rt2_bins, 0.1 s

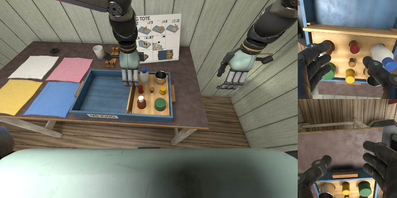R 443 -332 1011, 0 0 -100, -100 6 0, 56, tips 0 -38 145, 23 35 147, 0 36 147, -23 36 146. L 469 70 998, 0 0 -100, 100 -6 0, 56, tips 0 37 145, 23 -37 147, 0 -37 146, -23 -37 147. Base. Head 0 58. Camera 123 -2 1367, 53 0 -85, 0 -100 0

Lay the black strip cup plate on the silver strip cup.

0 128 128 128 128 128 128 142 128 128 128 128 128 128 128 128 128 128 128 128 137 142 128 128 128 128 143 128 127 128 128 129 128 128 128 128 128 129 128 128 128 128 128 128
